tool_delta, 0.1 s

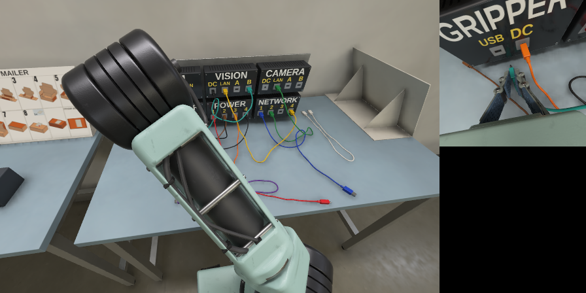R -179 535 614, -9 74 67, 99 -1 14, 11. Base. Head -8 45. Camera 558, 0 71 71, 100 0 0

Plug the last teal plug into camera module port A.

R500500494500500500489 B500500500 E500501
